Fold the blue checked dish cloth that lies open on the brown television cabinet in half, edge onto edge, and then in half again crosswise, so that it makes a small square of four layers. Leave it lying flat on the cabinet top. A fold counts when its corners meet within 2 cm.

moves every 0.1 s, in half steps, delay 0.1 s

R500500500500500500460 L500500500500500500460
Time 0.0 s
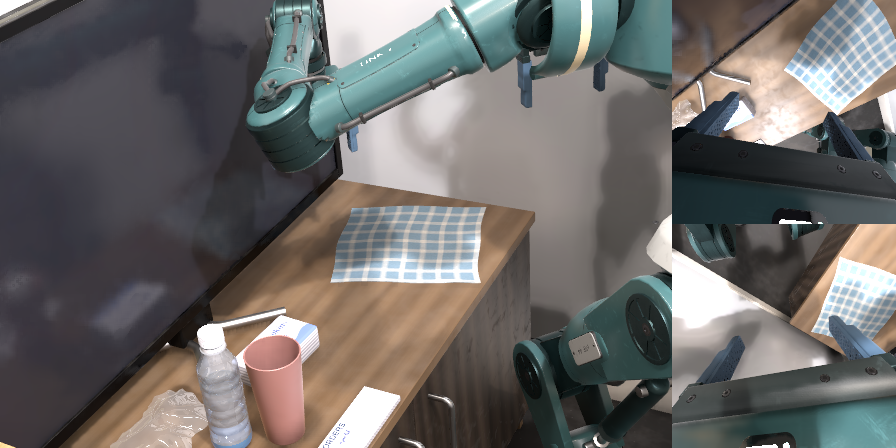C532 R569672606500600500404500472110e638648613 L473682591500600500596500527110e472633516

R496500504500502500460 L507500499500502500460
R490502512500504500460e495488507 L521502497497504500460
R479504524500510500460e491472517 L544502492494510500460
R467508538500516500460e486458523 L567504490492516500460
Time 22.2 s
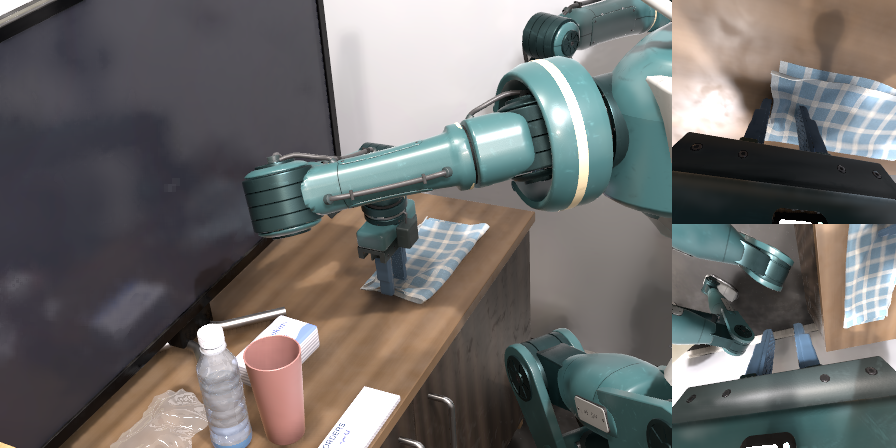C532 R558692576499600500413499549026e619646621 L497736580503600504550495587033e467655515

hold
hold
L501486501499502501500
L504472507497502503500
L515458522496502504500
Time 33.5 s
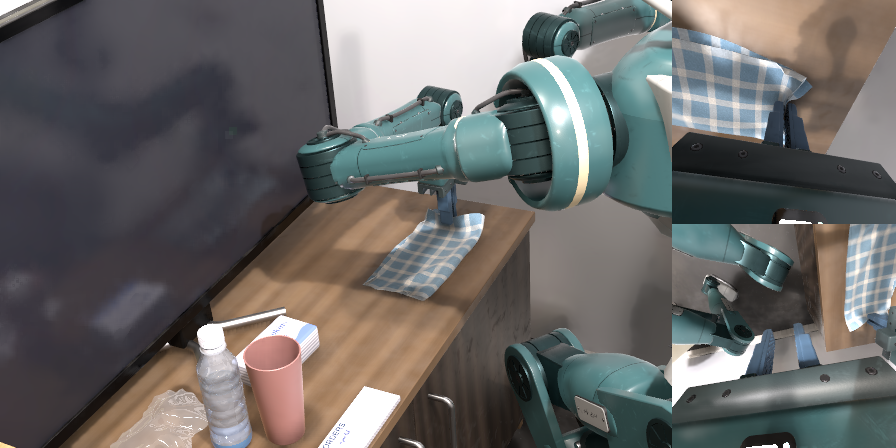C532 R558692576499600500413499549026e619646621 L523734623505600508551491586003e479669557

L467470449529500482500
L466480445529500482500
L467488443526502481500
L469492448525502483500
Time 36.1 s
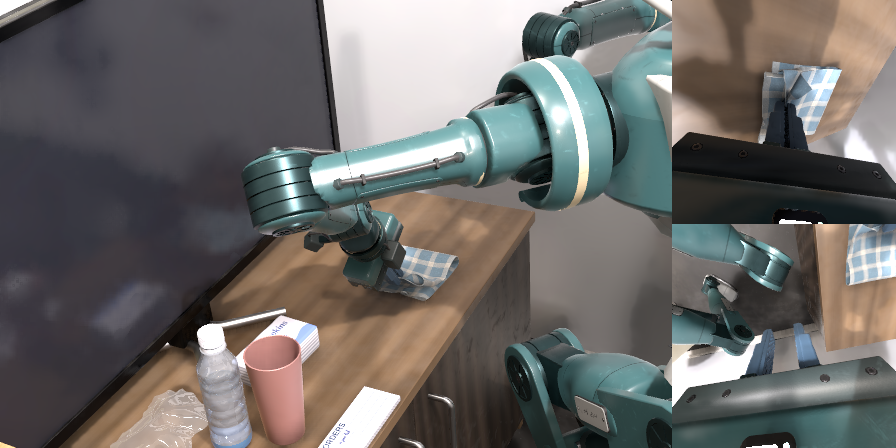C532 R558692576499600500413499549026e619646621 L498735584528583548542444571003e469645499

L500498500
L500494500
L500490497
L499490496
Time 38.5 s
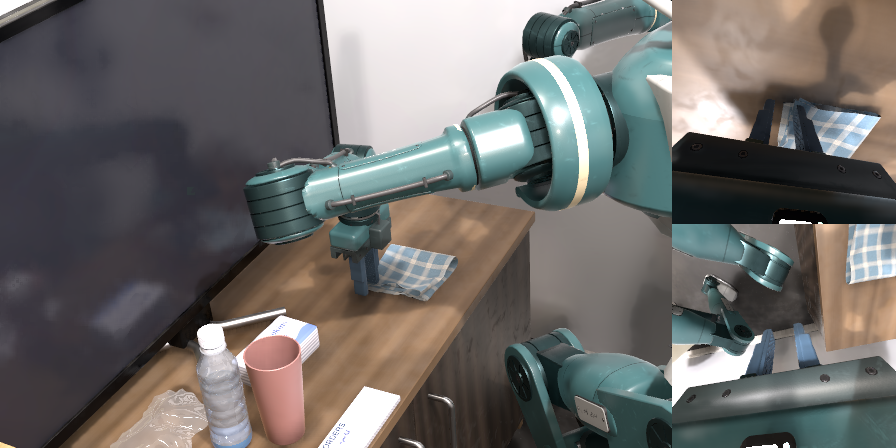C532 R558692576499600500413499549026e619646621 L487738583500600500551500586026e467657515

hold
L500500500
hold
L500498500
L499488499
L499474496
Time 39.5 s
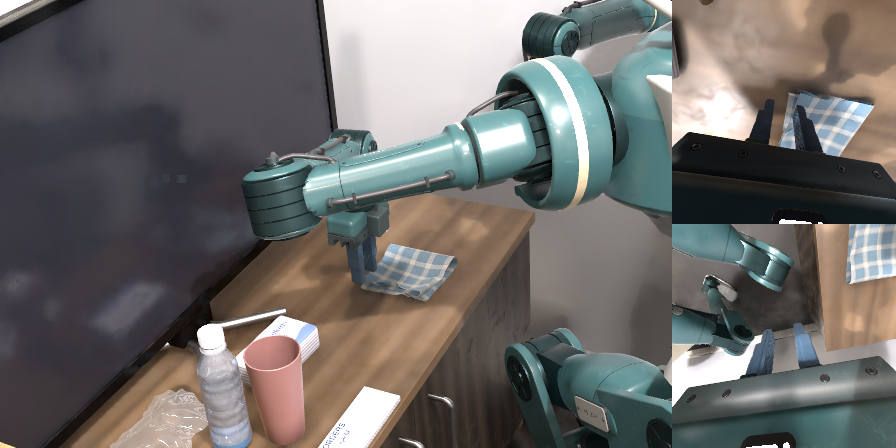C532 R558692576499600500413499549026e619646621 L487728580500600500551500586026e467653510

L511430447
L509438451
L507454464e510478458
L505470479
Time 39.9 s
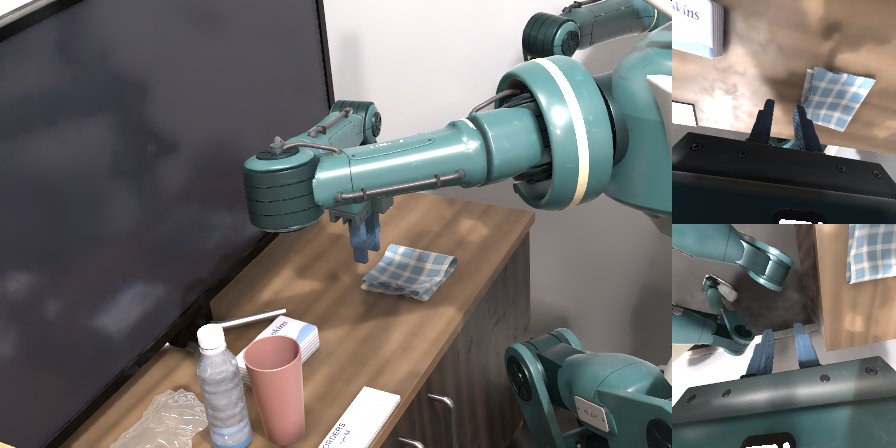C532 R558692576499600500413499549026e619646621 L489713569500600500551500586026e469643498

L502486490
hold
hold
hold
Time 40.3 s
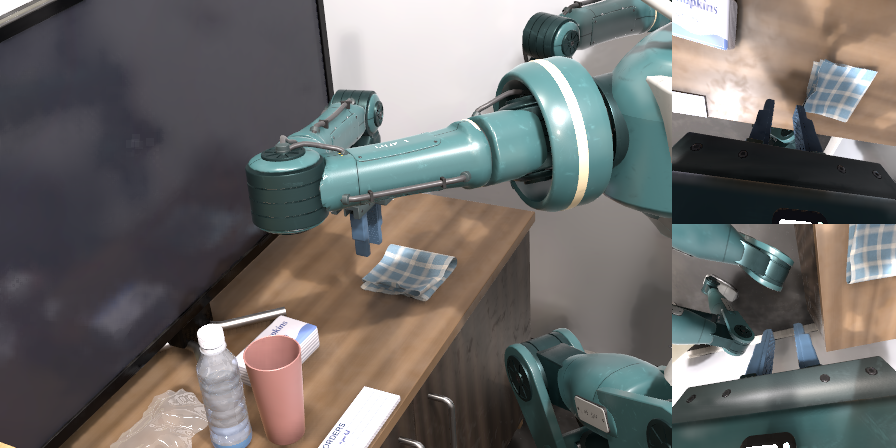C532 R558692576499600500413499549026e619646621 L490709566500600500551500586026e471642495

L502510509500500500494
L509522519
L515540535
L520556546
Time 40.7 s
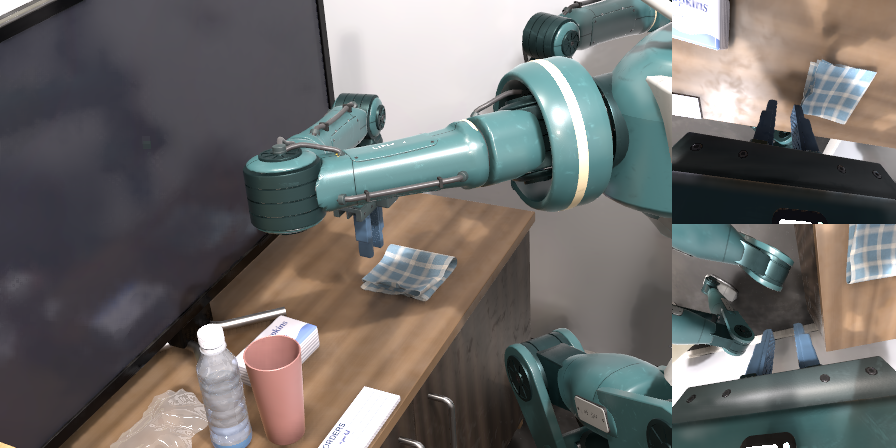C532 R558692576499600500413499549026e619646621 L491712569500600500551500586020e470643498

L523566552
L522568551501500501500
L517560539
L512552525
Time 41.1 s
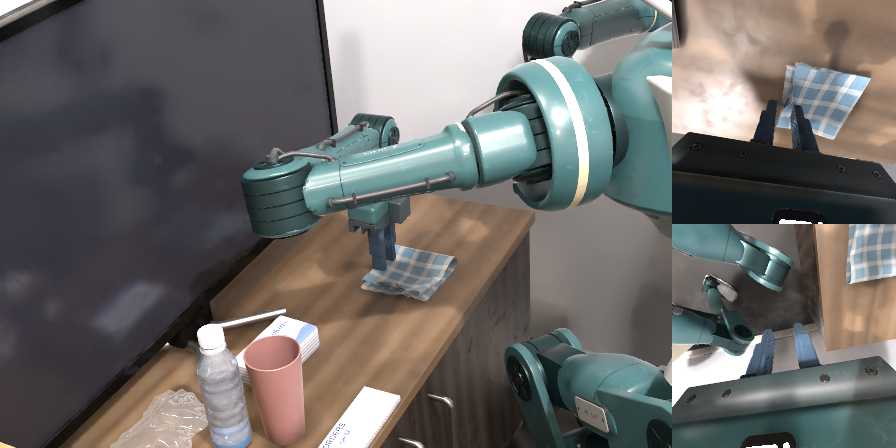C532 R558692576499600500413499549026e619646621 L495726580500600500551500586020e467653511

L505538514
L504524507
L501510501
hold
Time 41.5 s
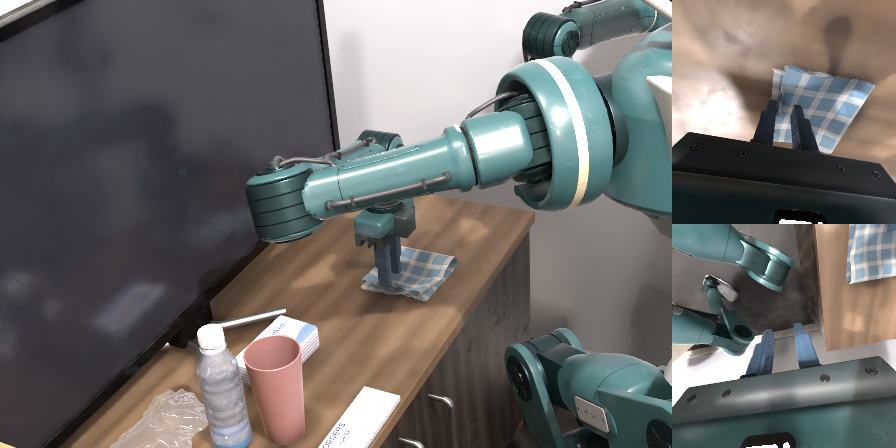C532 R558692576499600500413499549026e619646621 L496734583500600500551500586020e467658517

L500500500
hold
L500502500
L500508500
L500514500
L500518500
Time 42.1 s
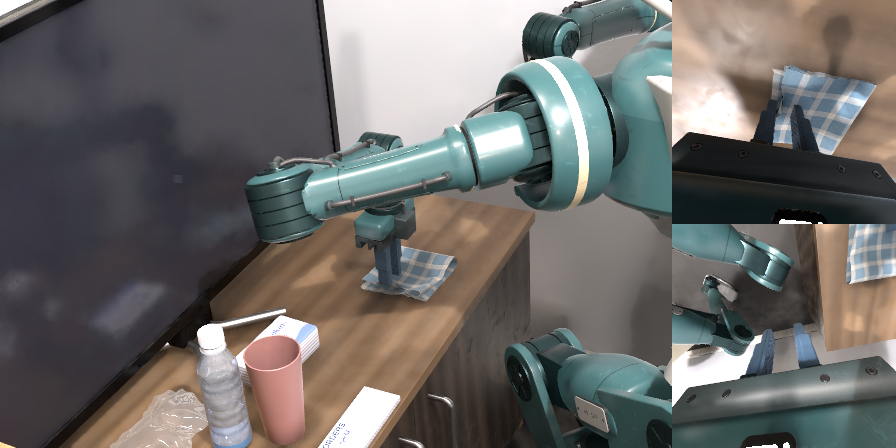C532 R558692576499600500413499549026e619646621 L496734582500600500551500586020e467658517

L500516500
L501510499
hold
hold
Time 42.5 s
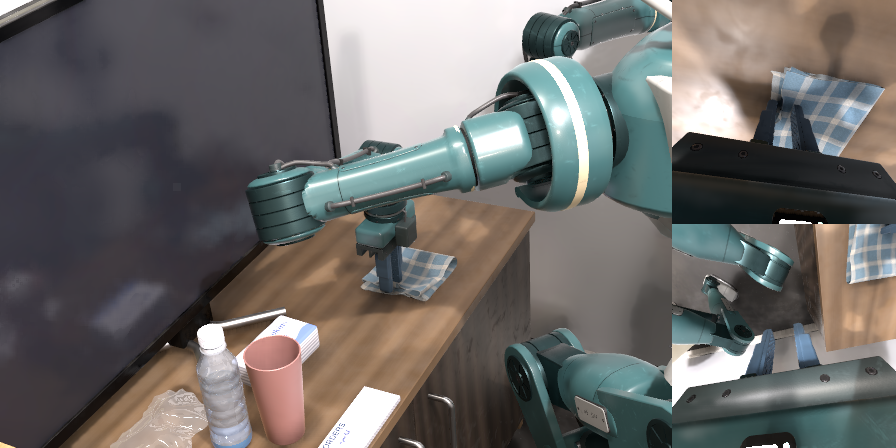C532 R558692576499600500413499549026e619646621 L497738582500600500551500586020e467659517

L500500500500500500490
L500500500500500500490
L500500500500500500492
L500500500500500500495
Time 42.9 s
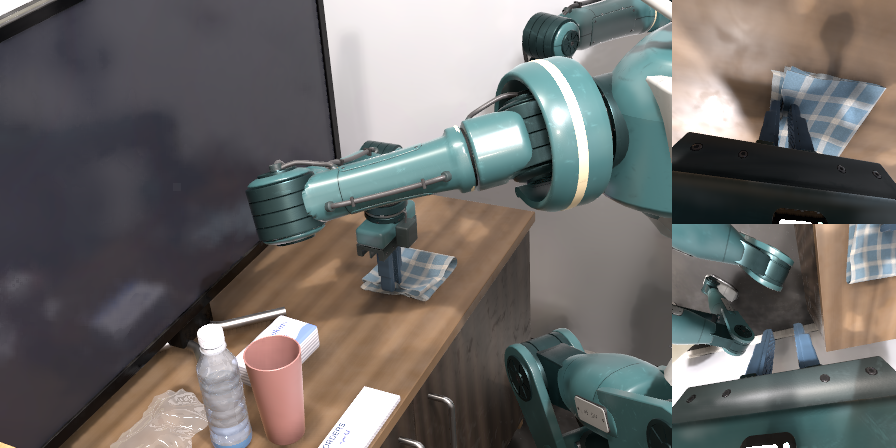C532 R558692576499600500413499549026e619646621 L497738582500600500551500586009e467659517

hold
hold
hold
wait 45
L499500499499498499500
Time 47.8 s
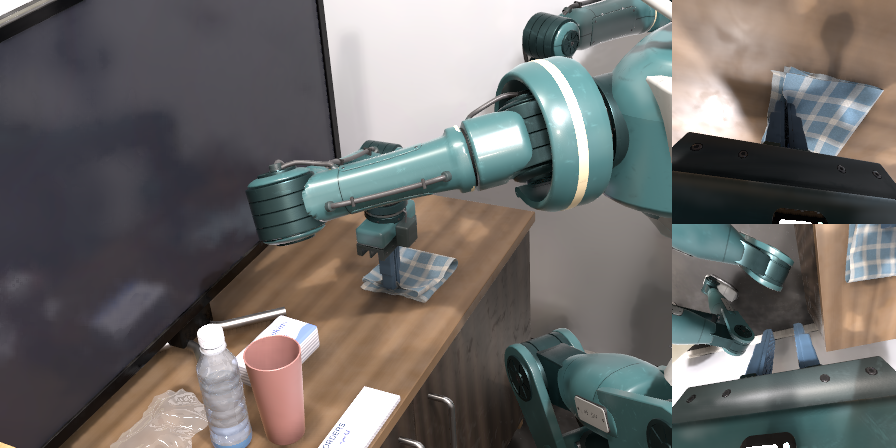C532 R558692576499600500413499549026e619646621 L497737582500600500551500586002e467659517

L497498497
L495496491
L495498488
L493500490
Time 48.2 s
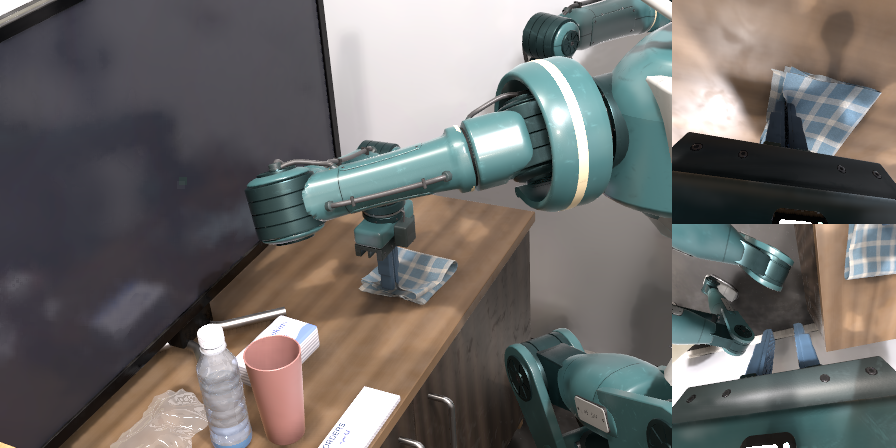C532 R558692576499600500413499549026e619646621 L496737581500600500550500586002e467659516

L496500493
L499500496
hold
hold
L499488501
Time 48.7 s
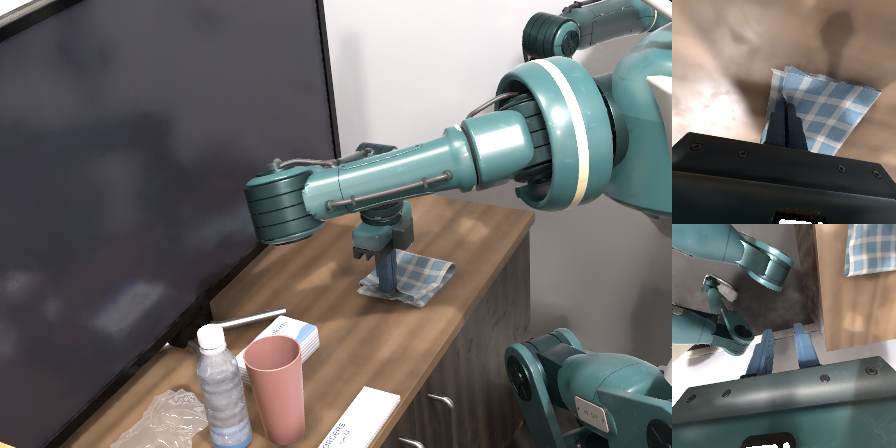C532 R558692576499600500413499549026e619646621 L495737580500600500550500586002e467657515

L499478501
L497472500501502501500
L496474496
L495478494
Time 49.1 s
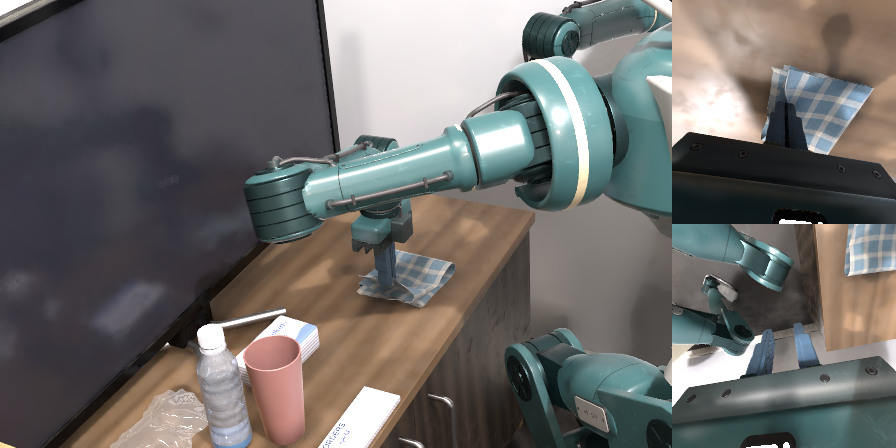C532 R558692576499600500413499549026e619646621 L495733580500600500551500586002e467656514

L495486494
L496494496
hold
hold
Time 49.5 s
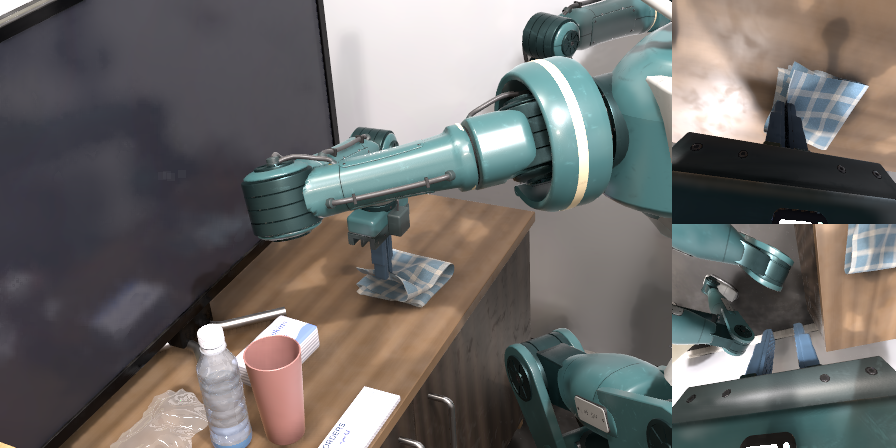C532 R558692576499600500413499549026e619646621 L494730578500600500551500586002e467654512

L500504494
L501506489
L499508487
L498506489
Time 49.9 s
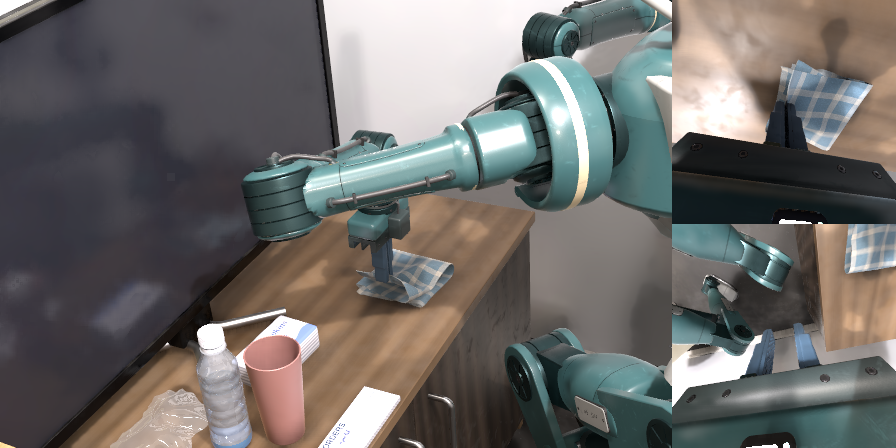C532 R558692576499600500413499549026e619646621 L494731577500600500551500586002e467654511

L499504493
hold
L501500499499500499500
hold
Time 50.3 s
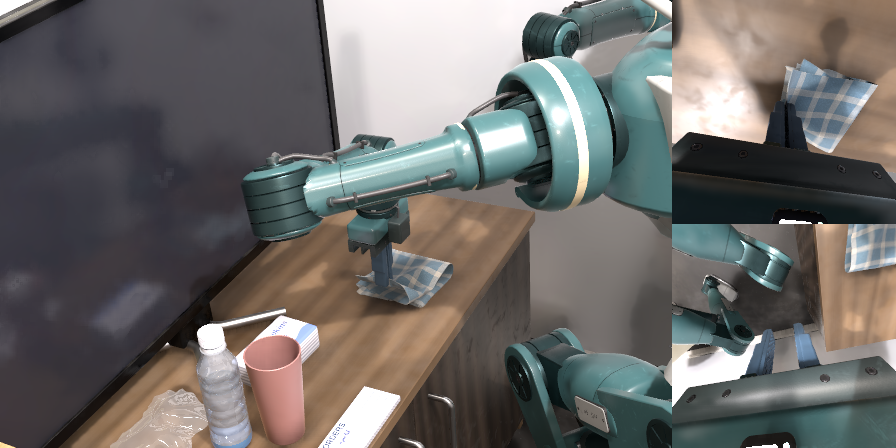C532 R558692576499600500413499549026e619646621 L494731576500600500551500586002e467653510

L500500500
hold
L500502503
L501508504
L500514506
L498520504501500501500
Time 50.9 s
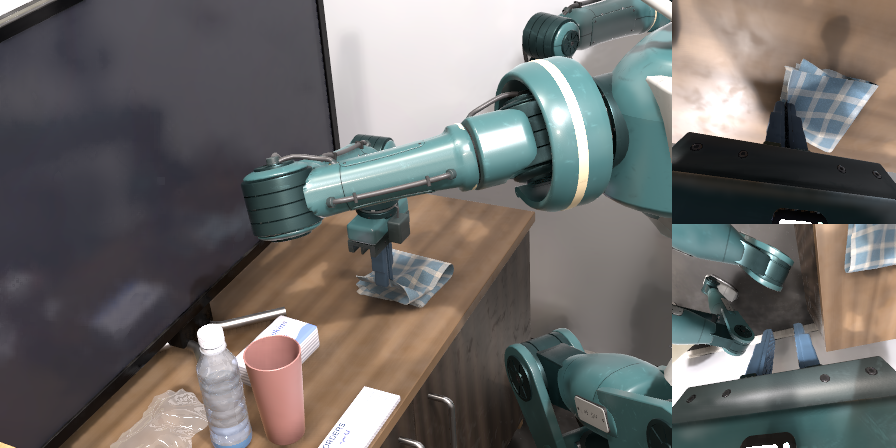C532 R558692576499600500413499549026e619646621 L494732576500600500551500586002e467654510

L498520504
L499518501
L500512500
L499506499
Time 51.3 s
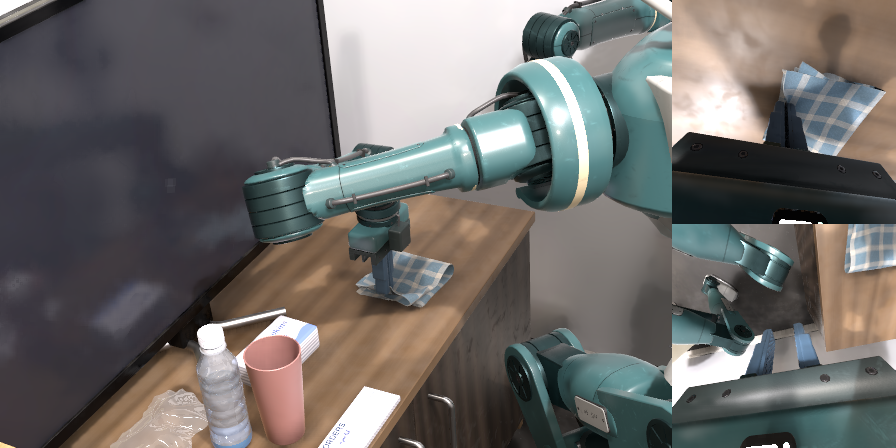C532 R558692576499600500413499549026e619646621 L494736577500600500551500586002e467655512

L500502500500500500522
L500498500
L500498500
hold
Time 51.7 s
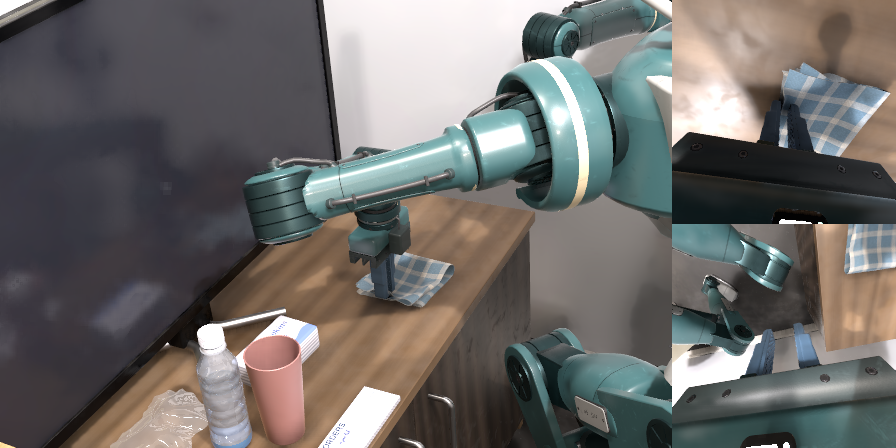C532 R558692576499600500413499549026e619646621 L494737577500600500551500586015e467656512

hold
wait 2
L500498500
L500492500
L500482500
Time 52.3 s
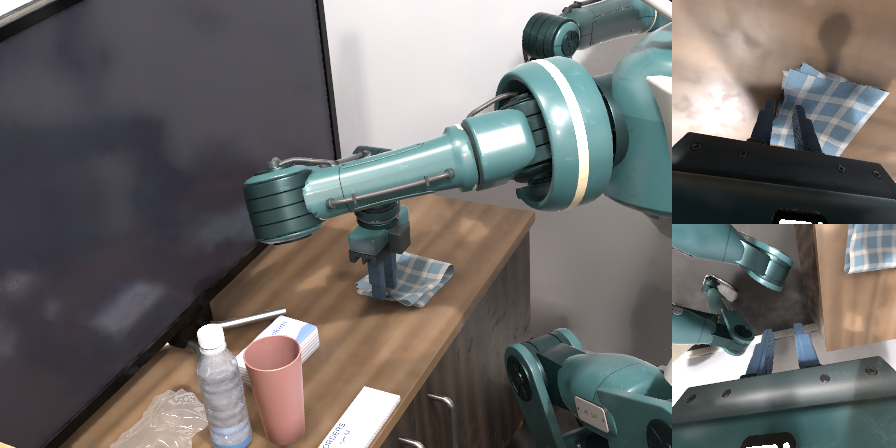C532 R558692576499600500413499549026e619646621 L494736577500600500551500586024e467655512

L500476500
L500474500
L500478500
L500488500
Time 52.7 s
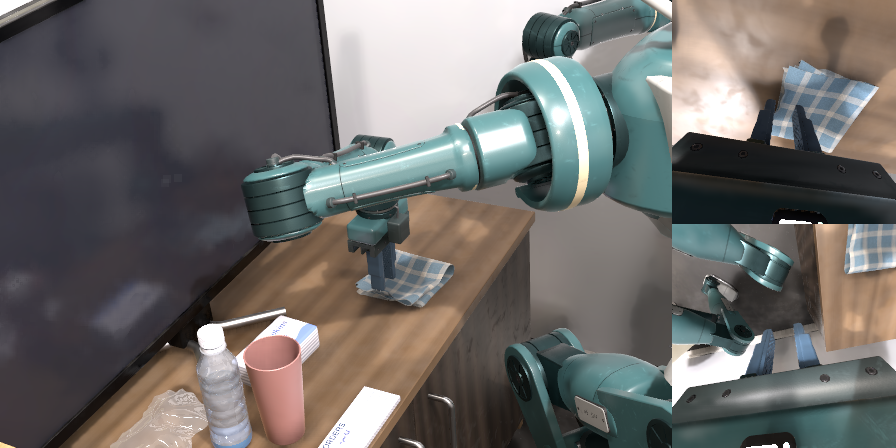C532 R558692576499600500413499549026e619646621 L494731577500600500551500586024e467654510

hold
hold
L496502501500492500496
L493502504500484500500
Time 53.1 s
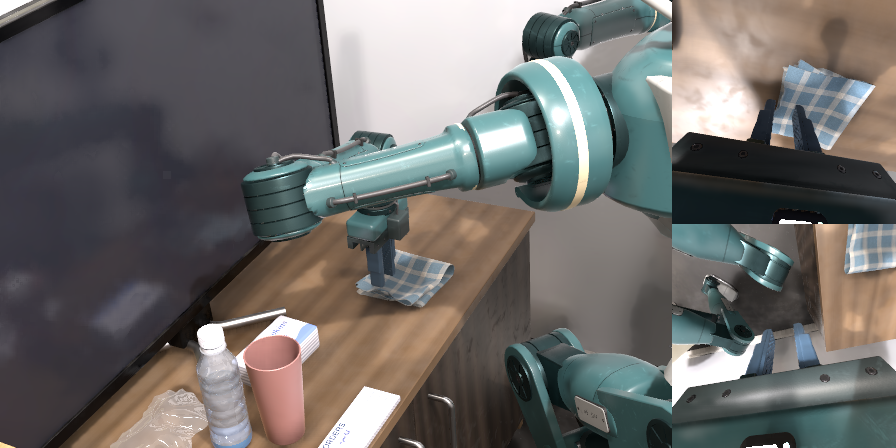C532 R558692576499600500413499549026e619646621 L494730577500600500551500586024e467653510

L488500508500474500500
L484500509500468500500
L481502512499464499500
L481502512499464499500
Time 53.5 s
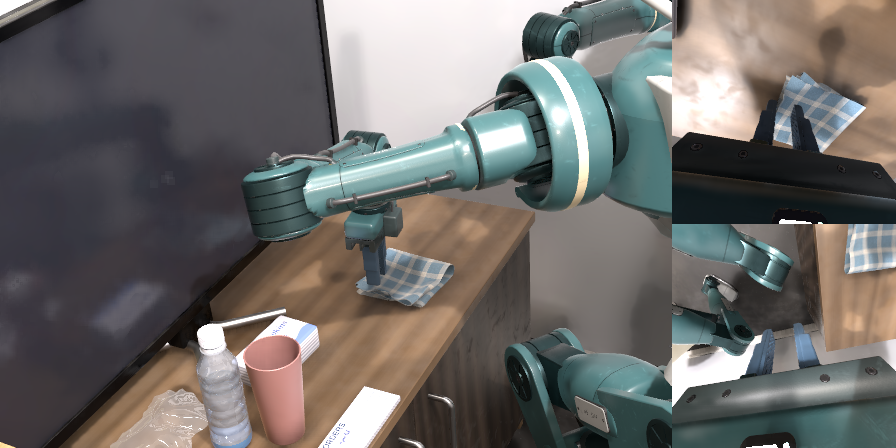C532 R558692576499600500413499549026e619646621 L491731578500600500532500595020e467654511

L481502512500464500500
L481504512500464500500
L482510513500464500500
L481514512500466500500
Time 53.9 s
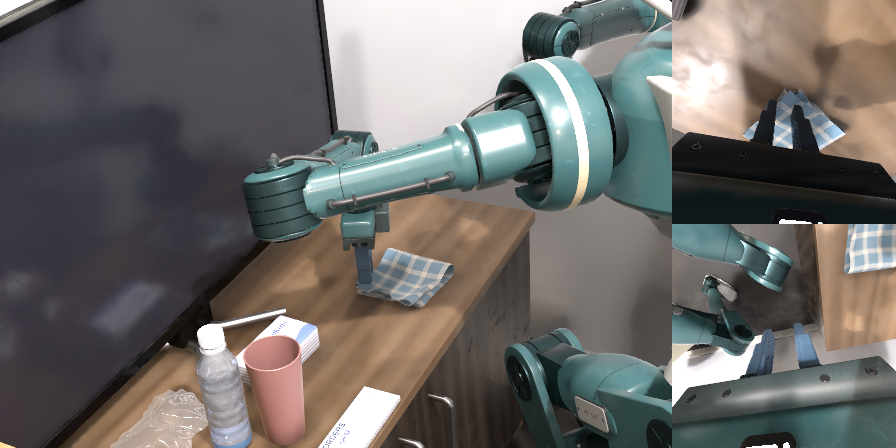C532 R558692576499600500413499549026e619646621 L486731581500600499505501600020e467655512

L483514510501472501500
L488510508501480501500
L494504505
hold
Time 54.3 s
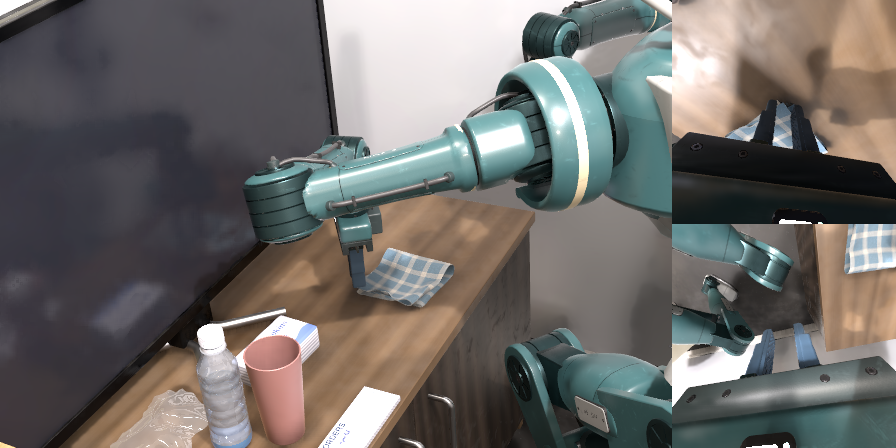C532 R558692576499600500413499549026e619646621 L483734583500600500487500599020e467656513

L500500500
hold
L500502500
L500510500
L501520501
L501524501500500497500
